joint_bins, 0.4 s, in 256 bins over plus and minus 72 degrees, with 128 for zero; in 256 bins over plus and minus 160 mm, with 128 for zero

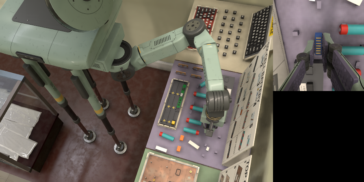R joints -34 108 75 101 69 100 19, 671 -162 862, 0 0 -100, -100 0 0, 12. Torso joints 495. Camera 654 -615 1991, -26 41 -87, 94 32 -12

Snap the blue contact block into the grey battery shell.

121 131 120 142 120 129 119 15 128
